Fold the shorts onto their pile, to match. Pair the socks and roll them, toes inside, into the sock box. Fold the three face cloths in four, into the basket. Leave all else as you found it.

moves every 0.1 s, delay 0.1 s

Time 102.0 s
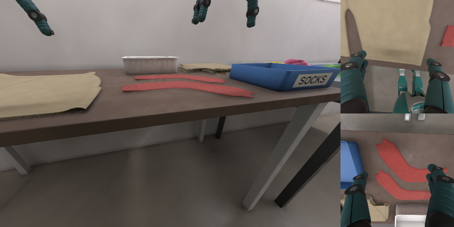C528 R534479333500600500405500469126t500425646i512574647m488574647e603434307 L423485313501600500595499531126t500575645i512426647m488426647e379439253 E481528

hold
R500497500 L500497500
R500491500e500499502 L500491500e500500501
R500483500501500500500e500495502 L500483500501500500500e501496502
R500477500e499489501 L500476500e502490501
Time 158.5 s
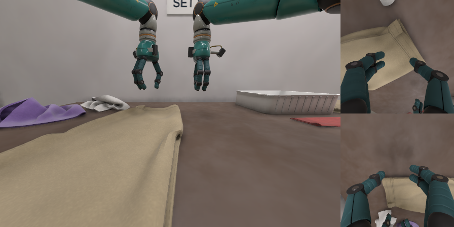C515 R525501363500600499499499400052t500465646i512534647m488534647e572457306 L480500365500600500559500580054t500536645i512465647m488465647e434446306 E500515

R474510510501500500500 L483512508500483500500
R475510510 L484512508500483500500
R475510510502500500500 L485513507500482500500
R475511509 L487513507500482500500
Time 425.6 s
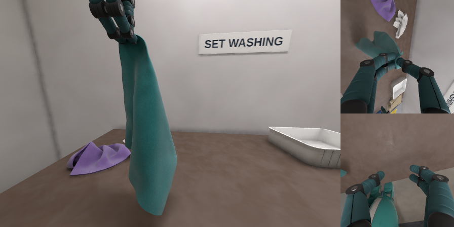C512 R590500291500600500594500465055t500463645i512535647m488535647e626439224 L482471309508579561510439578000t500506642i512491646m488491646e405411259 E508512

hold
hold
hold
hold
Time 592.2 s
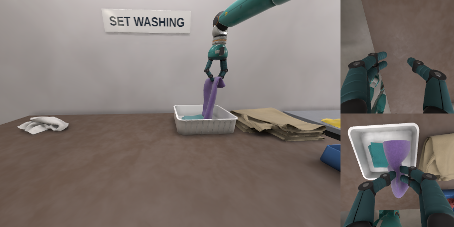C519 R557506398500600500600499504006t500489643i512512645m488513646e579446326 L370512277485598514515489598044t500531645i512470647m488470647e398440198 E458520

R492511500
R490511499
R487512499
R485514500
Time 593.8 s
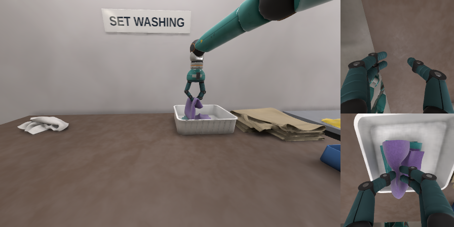C519 R532532397501600500600499504006t500489643i512512645m488513646e562458331 L370512277485598514515489598044t500531645i512470647m488470647e398440198 E458520

R485515499500500501500e486510502
R487516499e487511502
R490510500e491507502
R493506500
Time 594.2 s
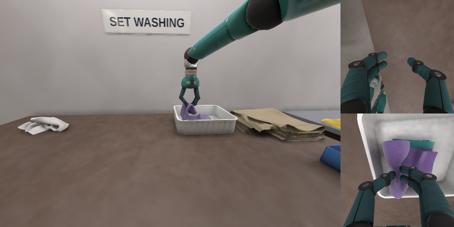C519 R526538396500600500600500504006t500489643i512512645m488513646e557462331 L370513277485598514515489598044t500531645i512470647m488470647e398441198 E458520

hold
R499500500
hold
hold
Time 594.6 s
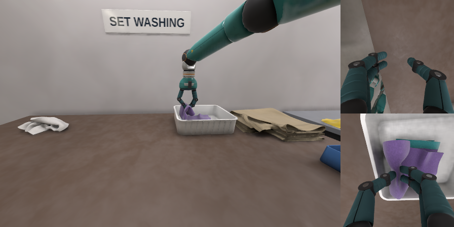C519 R524539396500600500600500504006t500489643i512512645m488513646e556463331 L370513277485598514515488598044t500531645i512470647m488470647e398441198 E458520

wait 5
R503500499500502500500
R506500499500503500500
R511500498500503500500
R513501497500502500500
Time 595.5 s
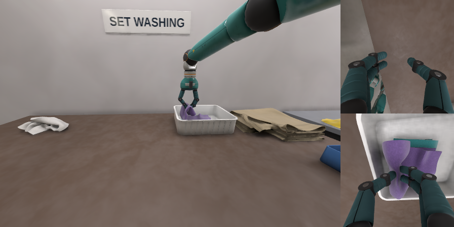C519 R527540396500600500600500501006t500489643i512512645m488513646e559462331 L370513277485598514515488598044t500531645i512470647m488470647e398441198 E458520

R515501496500502500500
R515501496500503500500
R516502495500503500500
R516504495499503500500
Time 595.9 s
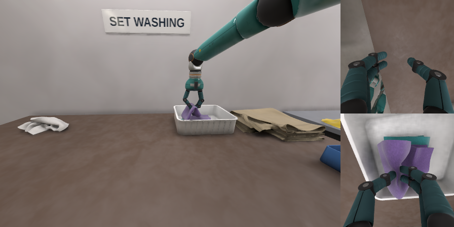C519 R533540394500600501600500497006t500489643i512512645m488513646e566459330 L370513277485598514515488598044t500531645i512470647m488470647e398441198 E458520

R517506494499503500500
R516508494500503500500
R514509495500504500500
R509510496
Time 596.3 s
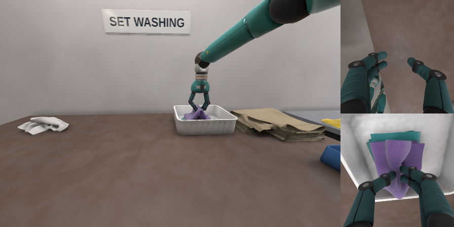C519 R540544392500600500600500492006t500489643i512512645m488513646e572459329 L370513277485598514515488598044t500531645i512470647m488470647e398441198 E458520

R504510498500502500500
R500510499
R498510499
R497510499
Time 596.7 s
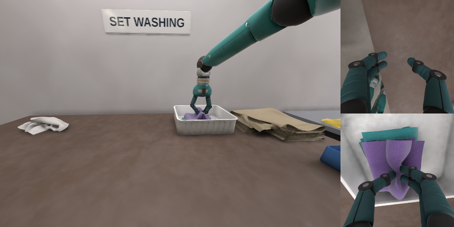C519 R541548391500600500600500490006t500489643i512512645m488513646e572460330 L370513277485598514515489598044t500531645i512470647m488470647e398441198 E458520

R497510500
R496509500
R495507501i500493498
R494506501
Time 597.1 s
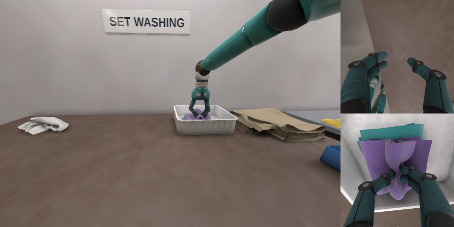C519 R539552391500600500600500490006t500489643i512512645m488513646e570463330 L370513277485598514515488598044t500531645i512470647m488470647e398441198 E458520

R495505500
R497504500
R498503501
hold
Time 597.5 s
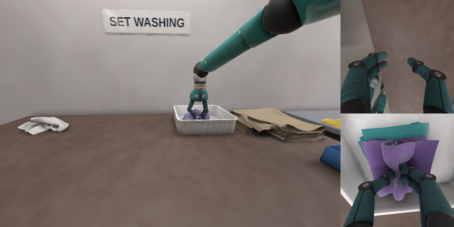C519 R538553391500600500600500490006t500489643i512512645m488513646e569464330 L370513277485598514515488598044t500531645i512470647m488470647e398441199 E458520

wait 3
Rt500508497i500494498m500493498
Rt500503499i500497499m500496499
R501501500t500495502i500503501m500502501
R502501500t500493502i500505502m500504501
R503500499t500490501i500509501m500507500
R504500499t500492500i500509501m500507500
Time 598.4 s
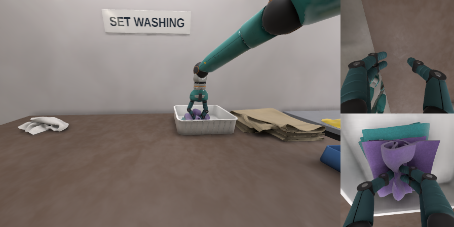C519 R538553391500600500600500490016t500482645i512515646m488516646e569464330 L370513277485598514515489598044t500531645i512470647m488470647e398441199 E458520

R504500500t500491500i500511501m500509500
R504500500t500495501i500509501m500508501
R504500500t500496500i500510500m500510500
R504500500t500497500i500504500m500508500
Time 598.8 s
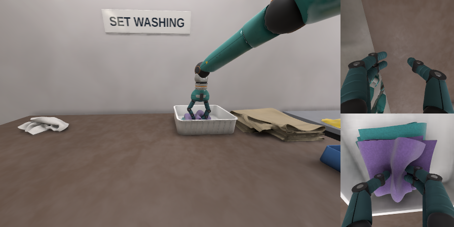C519 R540553391500600500600500490033t500475646i512526647m488524646e571463330 L370513277485598514515488598044t500531645i512470647m488470647e398441198 E458520

R503500500t500495500i500502500m500509500
R503500500t500495500m500507500
R503500500t500493500i500502500m500508500
R504500500t500494500
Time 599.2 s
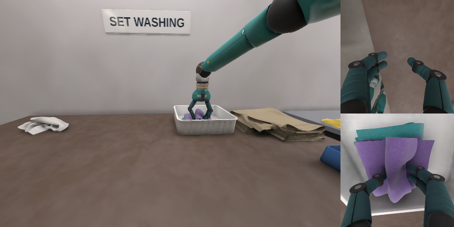C519 R541553391500600500600500490043t500470646i512528647m488532646e571463330 L370513277485598514515488598044t500531645i512470647m488470647e398441198 E458520

R503499500t500492500i500505500m500508500
R503499499t500496500m500503501
R503499499t500497500i500506500
R503500500m500498500
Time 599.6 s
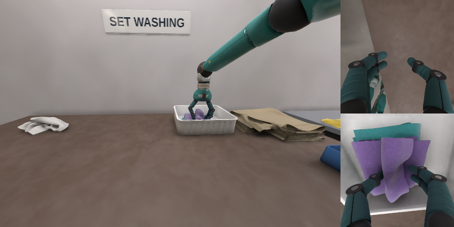C519 R542552391500600500600500490055t500463645i512533647m488538647e573463330 L370513277485598514515488598044t500531645i512470647m488470647e398441198 E458520

R503500500t500497500i500506500m500501500
R504500500m500501500
R504499500t500495500i500506500m500504500
R503500500
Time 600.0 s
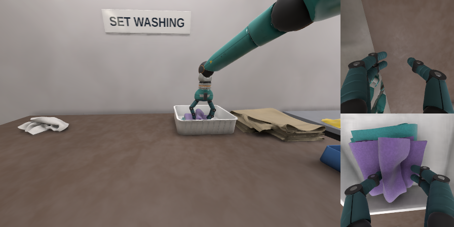C519 R544552391500600500600500490061t500460645i512538647m488538647e574463329 L370513277485598514515488598044t500531645i512470647m488470647e398441198 E458520

R502500500
Rt500499500
hold
hold
R499498499t500503500i500498500m500498500
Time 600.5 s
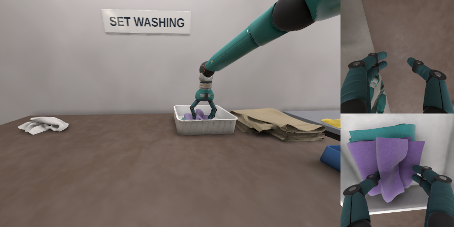C519 R544552391500600500600500490066t500458645i512541647m488541647e574462329 L370513277485598514515488598044t500531645i512470647m488470647e398441198 E458520

R497496499t500509499i500494499m500493499
R496495499t500514498i500489499m500489499
R495496499t500514498i500488499m500488499
R494498500t500513498i500489499m500489499
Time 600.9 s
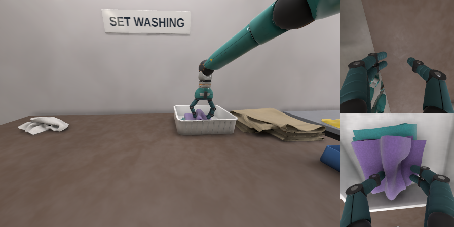C519 R543550390500600500600500490045t500470644i512532646m488532646e574461329 L370513277485598514515488598044t500531645i512470647m488470647e398441198 E458520

R492499500t500498502i500499501m500499501
R491500499i500502501
R491500499t500497502i500501501m500502501
R491500499t500500501i500499500m500499500
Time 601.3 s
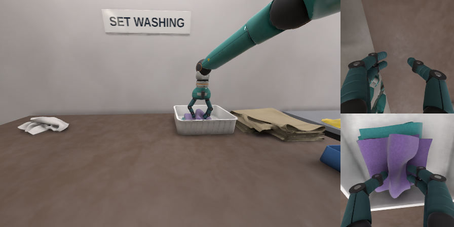C519 R539550390500600500600500490043t500469646i512530647m488530647e572462330 L370513277485598514515489598044t500531645i512470647m488470647e398441198 E458520

R491500500t500504500i500496500m500496500
R493500500t500503499i500498500m500498500
R495500500t500508498i500494499m500494499
R498502500t500503500i500499500m500499500
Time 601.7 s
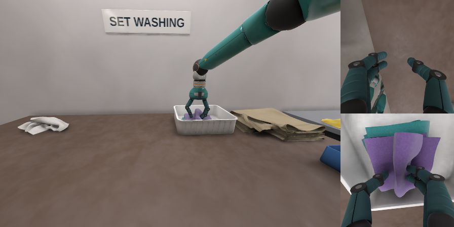C519 R536550390500600500600500490035t500474645i512527646m488527646e570462330 L370513277485598514515489598044t500531645i512470647m488470647e398441198 E458520

R500506500t500506499i500495499m500495499
R501509499t500497501i500500501m500500501
R500511500
R500510500
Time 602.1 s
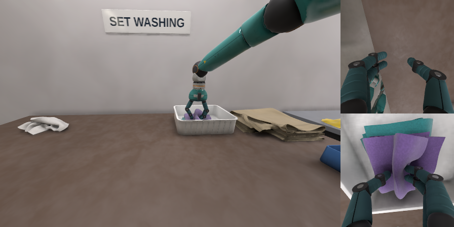C519 R536554390500600500600500490032t500476645i512525647m488524647e569464330 L370513277485598514515488598044t500531645i512470647m488470647e398441198 E458520

R500508500m500501500e495501501
Re496499501
Rt500495501i500503500m500504500
R501502500m500505500
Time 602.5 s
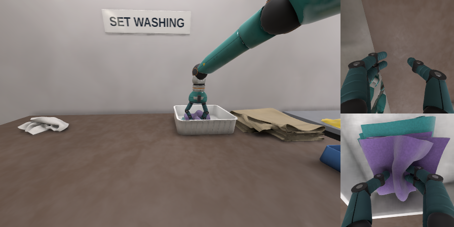C519 R536555390500600500600500490033t500475645i512525647m488525646e568464331 L370513277485598514515489598044t500531645i512470647m488470647e398441199 E458520

R502502500t500493500i500505499m500506500
R503502499t500491500i500506499m500508500
R503502499t500491500i500507500m500508501
R503502500t500489501i500509501m500510501
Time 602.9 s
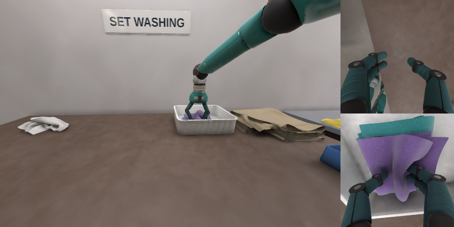C519 R537555390500600500600500490044t500469645i512530646m488530646e569463331 L370513277485598514515488598044t500531645i512470647m488470647e398441199 E458520

R503502500t500489501i500509501m500511501
R503501500t500489500i500509500m500511500
R503501499t500489500i500510500m500511500
R504501499m500509500
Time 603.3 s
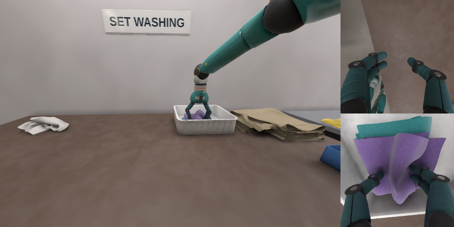C519 R538555390500600500600500490063t500459645i512538646m488540646e570463330 L370512277485598514515488598044t500531645i512470647m488470647e398441198 E458520

R504501500t500491500i500509500m500509500
R504501500
R503501499i500504500
R503501499t500501500i500499500m500497500
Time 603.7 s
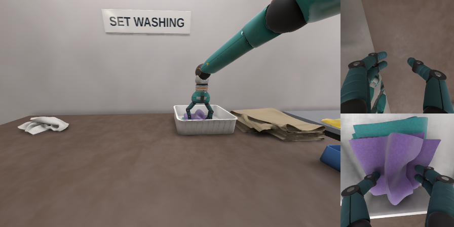C519 R540555390500600500600500490077t500452645i512546646m488548646e571463330 L370512277485598514515488598044t500531645i512470647m488470647e398441198 E458520

R503500500m500498500
R503500500
R503501500t500501500i500500501
R502501500i500501500
